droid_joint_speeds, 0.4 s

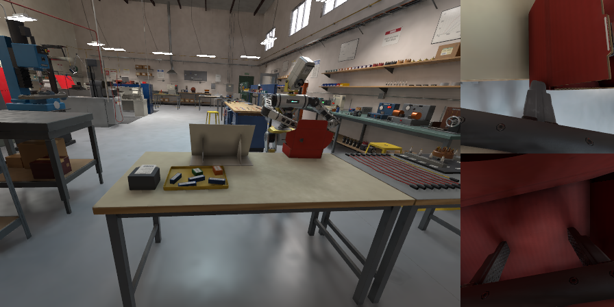R joints 78 17 -106 83 80 -69 69, 445 -45 15, 1 0 -100, 0 -100 0, 89. L joints 1 56 -36 133 33 -52 50, 353 142 65, 50 -45 -74, -24 -89 38, 0. Torso joints 443. Base. Camera 1845 -714 485, -94 9 -32, 8 100 5

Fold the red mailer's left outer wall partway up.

[0.00, 0.00, 0.00, 0.00, 0.00, 0.00, 0.00, 0.20, -0.50, 0.48, 0.29, 0.24, -0.71, -0.20, 0.50, 1.00, -0.002, 0.000, 0.000, 0.000]
